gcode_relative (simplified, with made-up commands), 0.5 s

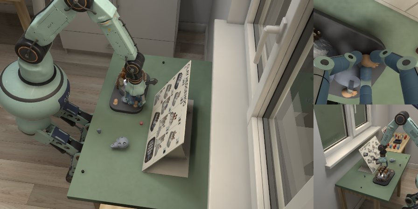R 395 -23 43, 0 0 -100, -13 -99 0, 15, tips 0 -14 146, 14 8 146, -14 8 146. Base. Camera 587 -961 1210, -6 62 -78, 99 13 2

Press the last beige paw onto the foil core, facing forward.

G91 G1 X0.0 Y0.0 Z-4.5 A0.0 B0.0 C0.0 S0.5
M100 (middle) 1.5 -0.7 0.1
